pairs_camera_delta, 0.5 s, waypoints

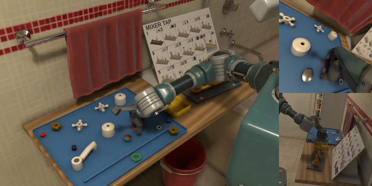R -16 131 1031, -1 82 58, -28 -56 78, 18, tips 17 23 107, 17 69 107, 6 44 65, -10 41 59, -21 40 53. Base. Camera 698, 1 -82 -57

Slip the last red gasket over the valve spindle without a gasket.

position x=+1 y=-12 z=-8 rotation rx=+0.0 ry=+0.1 rz=+0.0 grip=-15 thumb thumb_x=+0 thumb_y=+2 thumb_z=-1 index index_x=+0 index_y=-3 index_z=-1 middle middle_x=+0 middle_y=+1 middle_z=-1 ring ring_x=+0 ring_y=+1 ring_z=-1 little little_x=+0 little_y=+1 little_z=-1 | base forward=+0 left=+0 turn_left=+0.0
